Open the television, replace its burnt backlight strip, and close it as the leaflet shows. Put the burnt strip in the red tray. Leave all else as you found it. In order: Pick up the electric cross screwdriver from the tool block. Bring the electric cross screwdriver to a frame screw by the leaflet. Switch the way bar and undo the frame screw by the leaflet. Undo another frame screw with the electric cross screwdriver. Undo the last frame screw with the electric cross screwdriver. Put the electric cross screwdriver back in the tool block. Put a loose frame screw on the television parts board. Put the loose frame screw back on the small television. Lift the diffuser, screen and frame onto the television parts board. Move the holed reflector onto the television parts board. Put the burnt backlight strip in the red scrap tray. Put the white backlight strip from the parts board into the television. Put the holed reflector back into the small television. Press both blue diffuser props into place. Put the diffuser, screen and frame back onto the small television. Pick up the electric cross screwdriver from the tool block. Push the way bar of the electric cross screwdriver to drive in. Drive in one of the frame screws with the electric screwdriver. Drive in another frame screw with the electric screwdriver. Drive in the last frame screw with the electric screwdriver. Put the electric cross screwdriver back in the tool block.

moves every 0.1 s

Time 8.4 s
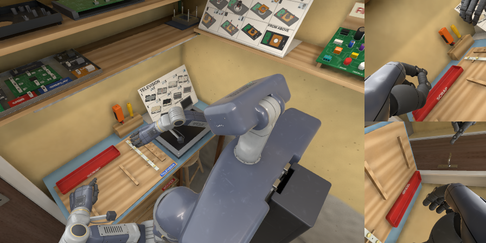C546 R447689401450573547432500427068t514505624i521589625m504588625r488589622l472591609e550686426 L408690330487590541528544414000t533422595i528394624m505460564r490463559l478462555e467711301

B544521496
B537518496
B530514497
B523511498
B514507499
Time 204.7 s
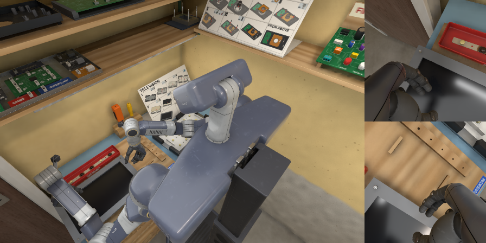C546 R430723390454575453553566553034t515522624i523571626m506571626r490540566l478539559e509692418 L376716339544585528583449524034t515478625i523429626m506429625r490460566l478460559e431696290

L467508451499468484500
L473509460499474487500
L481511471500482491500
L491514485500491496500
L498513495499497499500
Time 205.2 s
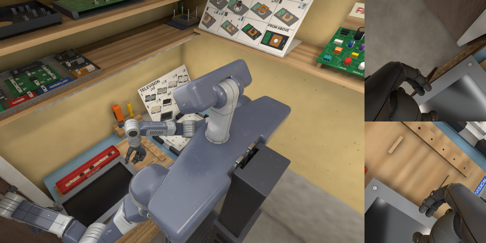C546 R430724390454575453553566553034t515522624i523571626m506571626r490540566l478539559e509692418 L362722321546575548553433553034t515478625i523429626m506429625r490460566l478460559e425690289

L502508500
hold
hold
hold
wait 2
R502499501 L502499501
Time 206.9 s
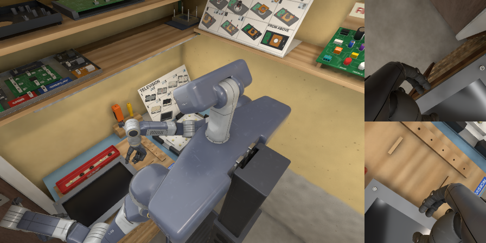C546 R430724390454575453553566554034t515522624i523571626m506571626r490540566l478539559e509692418 L363737320550570551549428550041t515482625i523425626m506425625r490460566l478460559e427693290

L506517505t500493500i500506500m500505500
R502500500t500496500i500504499m500504499 L508510508i500506500m500509500e505505500
R501507498502500499500t500492500i500508499m500508499 L509506509t500495500i500506500m500505500
R500515495504500497500m500507500 L508503507t500495500i500506500m500505500
R499520493504499496500 L505503504t500495500i500506500m500505500
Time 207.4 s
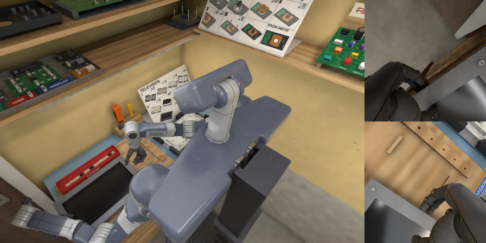C546 R430727390456577455554563555047t515516624i523577625m507578625r490540566l478539559e509693417 L366743323550570551549429550024t515473625i523434626m506433625r490460566l478460559e430696290

R498521495504499497500 L502503501t500495500i500505500m500505500
R499520497503500498500 L501503500t500497499i500502499m500501499
R500518498 L501503500t501492498i500503499m500502499r500500499l501500499
R501514499501500499500 L502504500m500501499r500499498l501500498
R501511499 L502504500r500500497
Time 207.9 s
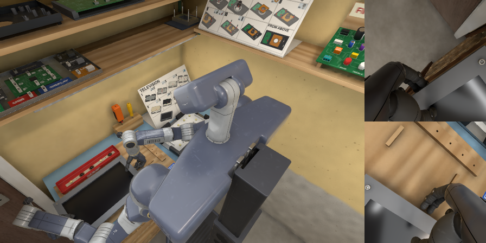C546 R429738388459581458556559558049t515514624i523579625m507579625r490540566l478539559e507694414 L367744324550570551549429550018t515472625i523440625m506438624r490460565l479460559e430696291

R500507499 Lr500499498l500500498
L502503500500500500500r500500498
L502503500
hold
Rt500505501i500496501m500495500
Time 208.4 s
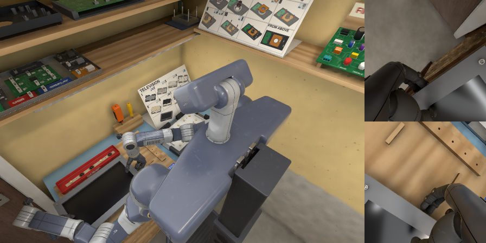C546 R429740388460581458556558559049t515514624i523579625m507579625r490540566l478539559e507694414 L367744324550570552549428550017t515472625i523440625m506439624r491460562l479460557e430696291

R500500499t500505501
R498501497t500503500i500499500m500499500
R496501495t501512498i500495499m500495499r500501499l501500499
R496501493t500507500i500492500m500493500r500500501l501500501 Ll500500499
R497501494499500501500t500502500i500499500m500498500r500500501
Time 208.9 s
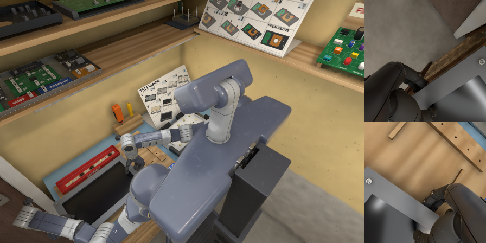C546 R427741385459581458556558559030t515526624i523571625m506570625r490540566l479539559e506693412 L367745324550570552549428550017t515472625i523440625m506439624r491460562l479460556e430696291

R498501496497500503500t500506499i500496500m500496499r500500499l500500499
R500501499494500506500t500504500i500495500m500495500r499500500l500499500 L502501500
R502501501492500508500t500503500i500489500m500492500 L502500500
R502501502493500507500t500502501i500501500m500496501r500500501l500500501e515508506 L502498500
R502501501495500505500t500503500m500495500 L502497500
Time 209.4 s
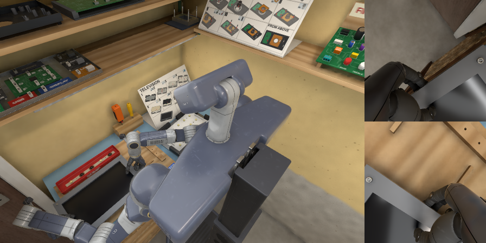C546 R426741385451571450549570551022t515529625i524568626m506564625r490540566l479539560e512697414 L367744324550570552549428550015t515469624i523440625m506439624r491460562l479460556e430696291

Rt500504500 Lt501492498i500502500m500501500
R501500499499500501500t500504499i500494499m500497499
Rt501512496i499489498m499494497r500500497l500500498 Lt500494499i499503499
Rt501515495i499488498m499492496l501500497 Li499503499m500501500r499499499
Rt502518493i499488497m499490495r500500497 Lt500493499i499504499m500501500
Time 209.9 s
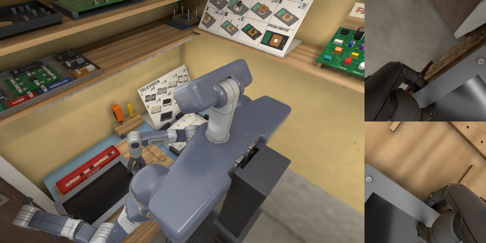C546 R426742385450570448548572550007t516539622i523562624m506560624r490540564l479539557e513698414 L367744324550570552549428550013t515468624i523440625m506440624r490459561l479460556e431696291

Ri499490497m500491496r500500497l501501497 Lt501492498m500502500
Rt501515494i499489497m500489496r500500497 Lt501491497i500505498
Ri498489497r500500497l500500498 Lt501489497i499507498m500503499
Rt501515494r500500497l500500498 Lt501488497m500503499r500500499l500499499
Rl500500498 Lt501487496i499508498m500503498
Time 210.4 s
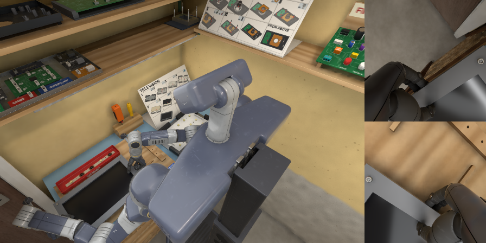C546 R426741385450570448548572550006t516539622i523561624m507559625r491540559l479540554e513698414 L367744324550570552549428550011t515467624i523440625m506442624r490459561l478460555e431696291

Rt502516493r500501497l500501498 Lt501486496m500503499r500500499
Lt501485495i499509497m500504498r500499499l501500499
Lt501484495i498510497r500499498
Rr499501499l500501498 Lt502483494m499504498l501500499
Lt502482494i498511496m499505498l500500499
Lt502481493r500500499
Rr500501499 Lt502480493i498512496m500506498l500499499
Lt502479492m500506497r500499499l500499499
Lt502478492i498512496r500499498l500499499
Lt502477491i498513495l500500499
Lm499507497
hold
Ll500500499
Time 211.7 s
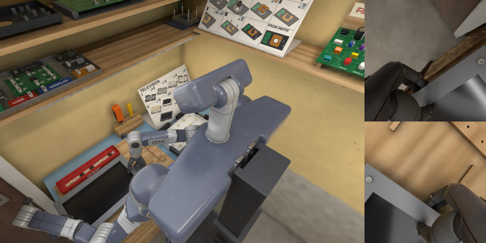C546 R426741385450570448548572550006t516540622i523561624m507559625r490542556l478542551e513698414 L367744324550569552548428550008t515466624i524442624m505443624r490457556l478459551e430696291

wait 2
R501497500 L501498500
R501496500 L501496499
R501494500 L501493500
R502491500 L502490500
R502488501 L502487500
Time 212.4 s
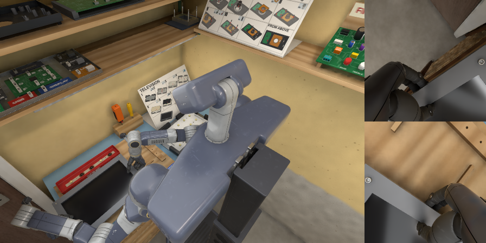C546 R426740385450570448548572550006t516540622i523561624m507559625r490542556l478542551e513698414 L367742324550569552548428550008t515465624i524441624m505443624r490457556l478459551e430696290

R502486501 L503485500
R502484500 L502483499
R501484500t502515494m499489494r500501500 L501484499
R501488500 L501488500
R502493500 L501492500
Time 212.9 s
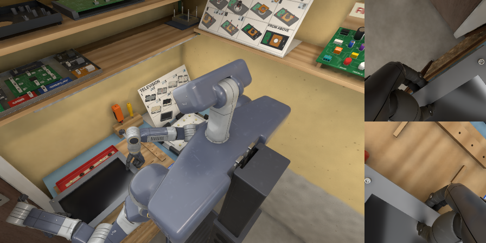C546 R426733385450570448548572550006t516539622i523561624m507559625r490543556l478542551e512696415 L367735323550569552548428550008t515465624i524441624m505443624r490457556l478459551e429695290

R502496500
hold
hold
R508498507 L508498507i497514495m500508495r500499499
R515498515 L515497515499500502500
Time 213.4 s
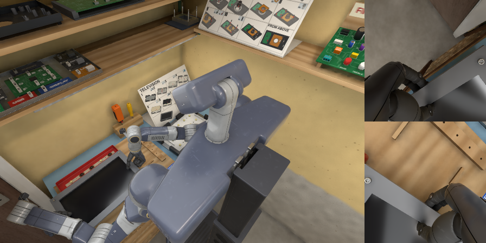C546 R428732387450570448548572550006t515539622i523561624m507559625r490543556l478542551e512697415 L368735325550569552548428550008t515465624i524441624m506443624r490457556l478459551e430696290

R523499524e520507511 L523497523
R529499530500499500500e526509512 L530497528499500501500
R535498535e532511510 L535497534
R539497538e535511507 L538497538
R541499540500499500500e537511504 L540498540499500501500
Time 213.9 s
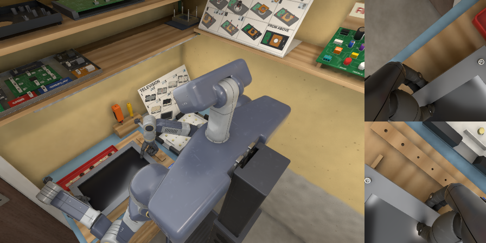C546 R445732405450569448547572550006t515539622i523561624m507559625r490543556l478542551e529703420 L386734343549570551549429551008t514465624i524441625m506443624r490456556l478459551e439704295

R541501542e536510502 L542498541
R541500542e533508500 L542497541
R540498541e529506500 L541496540499499501500
R538499542500499500500e526504500 L540496540
R538500543e523502501 L540497540
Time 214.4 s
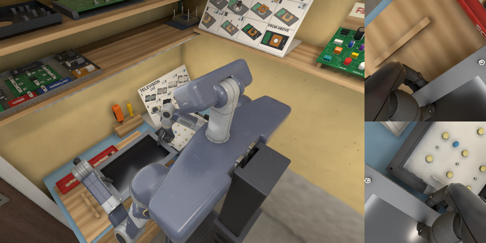C546 R466733428450568446546573550006t516539622i523561624m507559625r490543556l478542551e547707419 L408733366547571552549430552008t514465623i524441625m506442624r490456556l478459551e447710303

R538500543e521499502 L540498540
R537500543500500499500e518497504 L540499540
R538499542499499499500e517496506 L540498539499500501500
R539499540e517496507 L540497539t504479492
R538499540e516494508 L539497540
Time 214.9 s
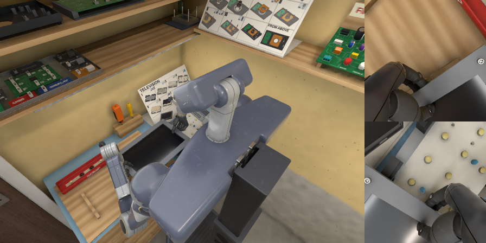C546 R487733451451567445545574550005t515539622i523561624m507559625r490543556l478542551e558707421 L430733388547572551549431553008t515465624i524441625m506442624r490456556l478459551e449710311

R537499541501500500500e515492510 L538497541500499501500
R537499541500499500500t503515494i499490497e514490513 L539497541
R536499540e513489515 L539498540
R536499540e512487516 L539497539499500501500
R536499540e511485517 L539496539
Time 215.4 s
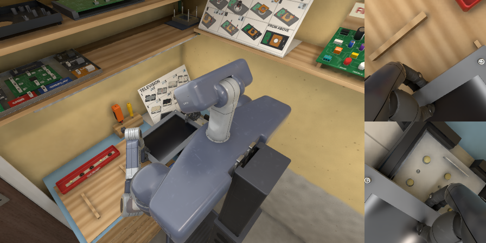C546 R508734474451567444545575549005t516540622i523561624m507559625r490543556l478542551e565701427 L451732411546573551549431554008t515465623i524441625m506442624r490456556l478459551e446707326

R536498540501499500500e510482518 L539496538
R535497539e509480519 L537497537
R532497535e506480519 L534497533500499501500
R528498530500500500500e504481517 L530498528
R522498523 L523498522
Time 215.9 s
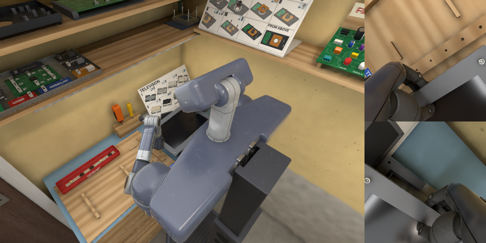C546 R526734494450565443543576549005t516540622i523561624m507559625r490543556l478542551e570691437 L470732430545573551548432555008t515465624i524441625m506442624r490456556l478459551e448700344

R516499517 L517498516
R509501510m498488494 L510500509
R504502504 L505503503
R501501500 L502502500
R500499499 L501500498499500501500
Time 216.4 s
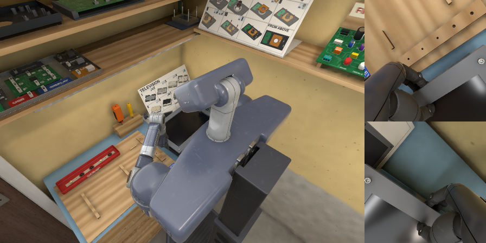C546 R530735498450566443543576549005t515540622i523561624m505559625r490543556l478542551e570688440 L474733434545573552548432555008t515465624i524441625m506442624r490456556l478459551e451698349

hold
hold
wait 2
R499497497t504514495m501489494 L499498497
R499497496
L499499497
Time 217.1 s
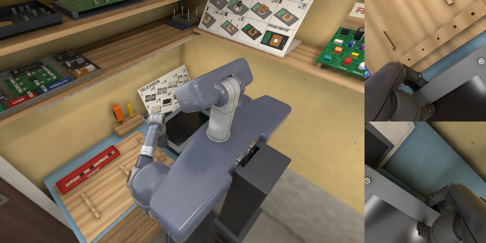C546 R529735498450566443543575549005t516540622i523561624m506559625r490543556l478542551e570688439 L473733434545573551548432555008t515465623i524441625m506442624r490456556l478459551e451698349

hold
hold
R500502498 L500501498
R500505499 L500503498
R500505499 L500504498
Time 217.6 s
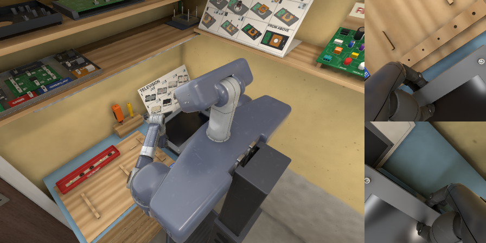C546 R529737498450565443543576549006t516539622i523561624m507559625r490543556l478542551e570689439 L473734434545573551548432555008t515465624i524441625m506442624r490456556l478459551e451698349

R500502499 L499503498
R501501498m498488493 L500502498
L501501498
R503498499 L503500498
R505498500 L504499498
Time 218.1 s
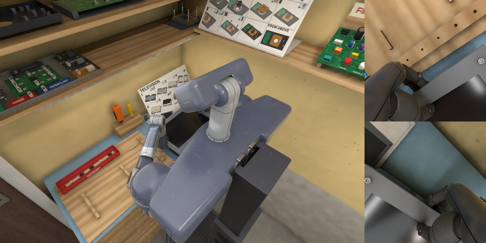C546 R530738498450566443543576549006t516539622i523561624m505559625r490543556l478542551e570689439 L474736434545573551548432555008t515465624i524441625m506443624r490456556l478459551e451698348

R505498500 L505498498
R505497499 L504498498
R504498499 L503499498499500501500
R503499498500500499500 L501500498498500500500e497496504
R501500498499500498500 L500501498e497496504
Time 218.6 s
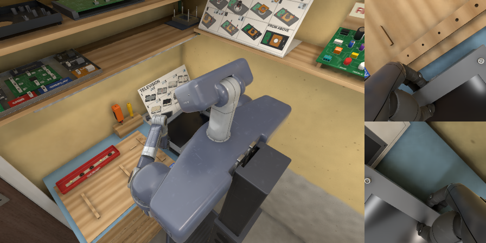C546 R532739498450565443543576549006t516539622i523560624m505559624r490543556l478542551e571689439 L476736434545573551548432556008t515465624i524441625m506443624r490456556l478459551e452698349

R500501499499500497500 L498502499498500499500
R499500499500500497500 L498503499
R499500499t503515494m501489494 L498503498499500499500i497516494m500509495
R499500498501499498500 L499504497
R499500498502499498500 L498504498500500500500
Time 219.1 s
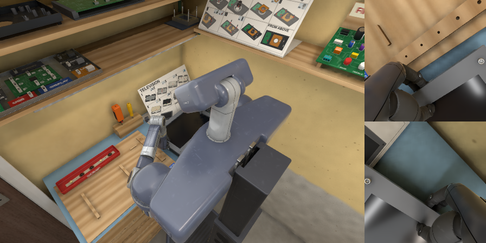C546 R532739498453566442546575548005t516539622i523560624m506558624r490543556l478542551e569688440 L475739434547573550546431557008t515465624i523441625m507443624r490456556l478459551e451698349

R499501499502500498500 L498505498501501500500
R499501499 L499505498
R499501498501500498500 L500503497500500500500
L500503498
hold
